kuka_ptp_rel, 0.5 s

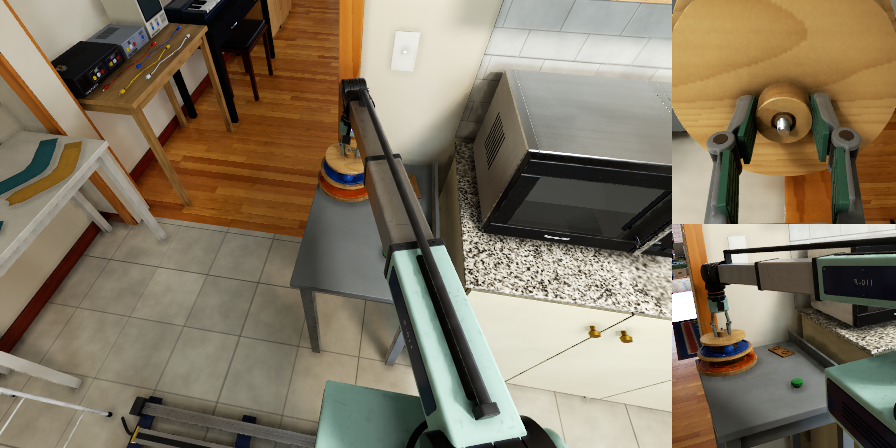R joints -18 88 221 227 0 -87 18, 914 279 137, 0 0 -100, 0 100 0, 39. Torso joints 693. Camera 28 182 894, 59 10 -80, 17 -99 0

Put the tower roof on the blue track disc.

PTP_REL {A1 -0.03, A2 -0.19, A3 0.2, A4 0.2, A5 -0.25, A6 0.18, A7 0.04}
GRIP(61.4)
